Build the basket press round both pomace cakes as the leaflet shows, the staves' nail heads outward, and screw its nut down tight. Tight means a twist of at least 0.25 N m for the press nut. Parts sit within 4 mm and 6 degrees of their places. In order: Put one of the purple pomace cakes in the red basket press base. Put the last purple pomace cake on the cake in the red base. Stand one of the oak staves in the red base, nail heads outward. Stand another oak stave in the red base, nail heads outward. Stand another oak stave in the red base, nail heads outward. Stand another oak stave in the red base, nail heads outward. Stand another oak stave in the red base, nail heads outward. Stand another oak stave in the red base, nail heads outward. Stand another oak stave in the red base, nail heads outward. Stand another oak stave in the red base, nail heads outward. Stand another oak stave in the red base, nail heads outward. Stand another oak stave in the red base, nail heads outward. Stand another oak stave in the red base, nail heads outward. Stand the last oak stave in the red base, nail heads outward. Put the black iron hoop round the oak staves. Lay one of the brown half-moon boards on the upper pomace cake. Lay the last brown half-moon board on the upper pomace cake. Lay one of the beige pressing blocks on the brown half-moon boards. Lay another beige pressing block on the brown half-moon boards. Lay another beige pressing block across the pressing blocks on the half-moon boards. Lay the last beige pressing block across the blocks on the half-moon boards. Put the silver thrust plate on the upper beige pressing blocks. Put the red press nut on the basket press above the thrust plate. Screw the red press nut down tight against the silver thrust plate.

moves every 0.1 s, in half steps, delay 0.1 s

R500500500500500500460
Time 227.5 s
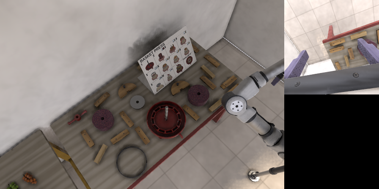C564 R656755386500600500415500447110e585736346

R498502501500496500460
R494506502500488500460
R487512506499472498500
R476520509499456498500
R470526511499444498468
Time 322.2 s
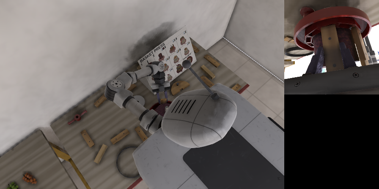C564 R509828389512571431599499517035e448745371

R499512498
R499512498
R499510498
R498510501
R498508501
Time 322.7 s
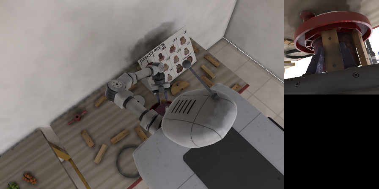C564 R509831389513571431599499517035e448747372

hold
hold
R500500500500500500500
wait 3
R500500500500500500514
R500500500500500500504
R498500504
R495498517
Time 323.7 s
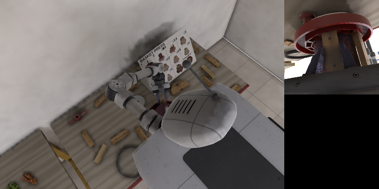C564 R509832389513571430599499517039e449748372

R490490526504496502500
R476470527511484504500
R461456521521470506500
R449458507529458510500
R441464497531452513500
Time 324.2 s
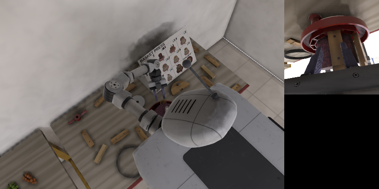C564 R503826395518577439596500529039e445742367

R432468493531450516500
R428474494528450519500
R422482496526452520500
R415488500524452524500e485456409
R410494503521452526500e485480414
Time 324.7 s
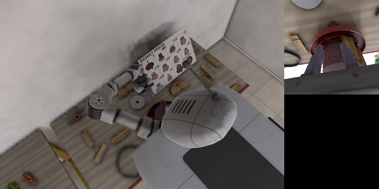C564 R483818393524594477570500572039e433722333

R407498506520452528500e484504423
R404502508515454529500e489502439
R401504511514454530500e498496463
R400504514511454532500e497500474
R399500515509452534500e501496492
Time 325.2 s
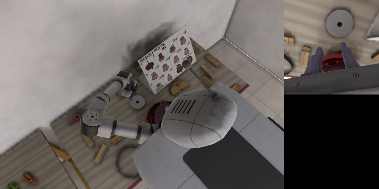C564 R460818395505600498536500593039e430721320

R402500515506452533500e502494506
R405502516502454534500e498512517
R406506517498454535500e498518535
R408514520495452535500
R415522522492452535500
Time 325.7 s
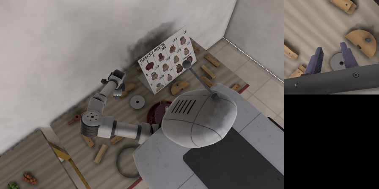C564 R431819400471596496487500599039e430724326

R422530524489452534500
R430538528486452534500
R437548530484454531500
R446558528481456528500
R456562525482458525500
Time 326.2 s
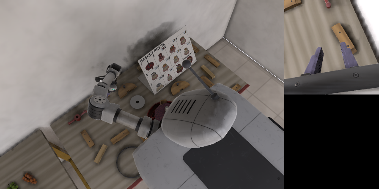C564 R411830408452582468445500583039e436738352

R469562522485466520500
R480554516487478513500
R489540509491488508500
R495526504
R500512500498498501500
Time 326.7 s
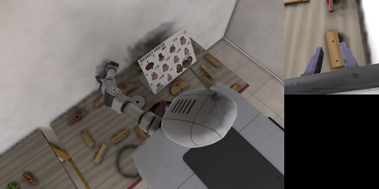C564 R404843412452571448426500568039e445755367

R501504502
hold
R500502500500502500500
R502500499
hold
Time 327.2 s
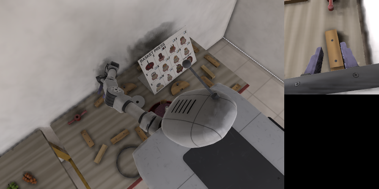C564 R404844412452570448426500568039e445756367

hold
R497504500500500500512
R496510498e498516494
R493518495e496528488
R489524493
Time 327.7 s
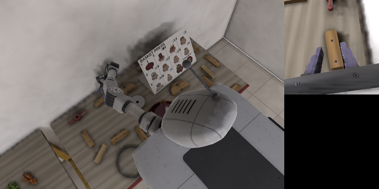C564 R404846412452570448426500568049e445759366

R491530492
R495532494
R496528495
R496522498503500500500
R497516500
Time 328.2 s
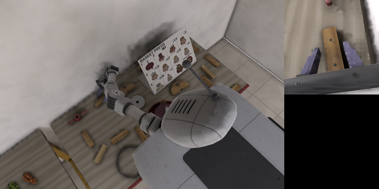C564 R402853410452570448426500568051e446764366

R499510498500498500500
hold
hold
hold
R500500500500500500480
R500500500
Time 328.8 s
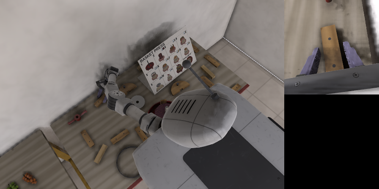C564 R402855410452571448426500567051e447765366

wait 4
R500500500500500500494
hold
R500498500
R501486502500502500500
R504468502502506499500
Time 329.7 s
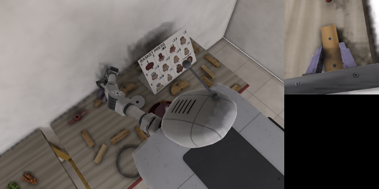C564 R402855410452571448426500567035e447765366

R514444501508516494500
R524424501511526488500
R537416501512536483500
R551420503514542479500
R561428502514546476500
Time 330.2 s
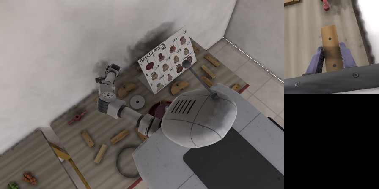C564 R407839411449578463440499580035e437747355

R567438503511550473500
R573448505507550471500
R579458506507550471500
R585468503505550471500
R590476500502550470500
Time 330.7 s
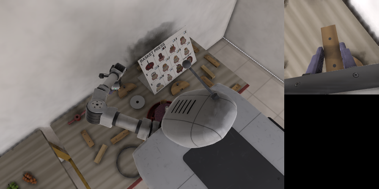C564 R427822411462592495487500599035e431729334

R594484499499550470500
R598488498496552470500
R601492495493550469500
R605496493492550471500
R606500491490550472500
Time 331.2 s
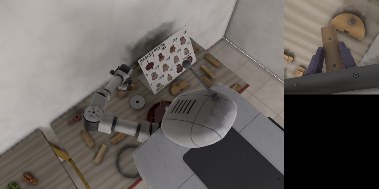C564 R453818409488599504533501594035e429730329

R606502491487548474500
R602502489483548475500
R598500488481548477500
R597498486481548479500
R593498484478550482500
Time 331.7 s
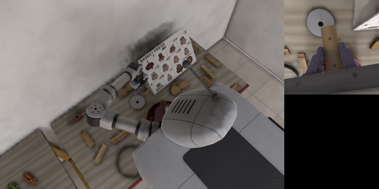C564 R480818406509599489572500569035e431736340

R591500483476550483500
R589502482475550485500
R583502485473550489500
R580502487472550491500
R574504486471552493500
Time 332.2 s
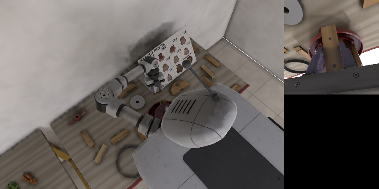C564 R504818402510591461596501528035e442742363

R566506486469552497500
R559508483469552500500e574530585
R550512480471552503500e581518578
R534518472475546505500
R519520464481536505500e559482545
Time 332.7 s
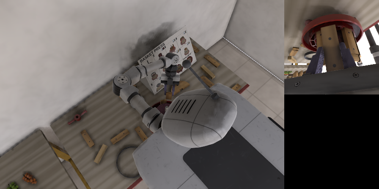C564 R520820397486577437598501479035e462748384

R507518464487522503500e536470525
R499512473496510501500e516480510
R495508481e499490498
R497504490500500500500e495496497
R499502496
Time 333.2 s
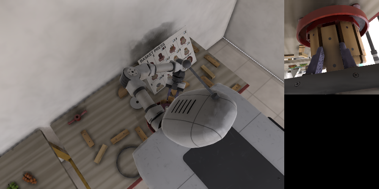C564 R521824390475571435594501465035e466744387

hold
hold
hold
hold
R499500496
R498502494497500500500
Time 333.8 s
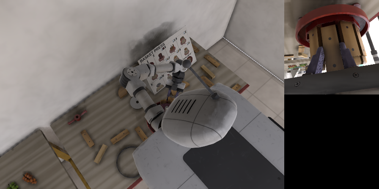C564 R521824389475571434594501465035e466744387

R499506496
R499508496
R500508497
R499508498
R500510500
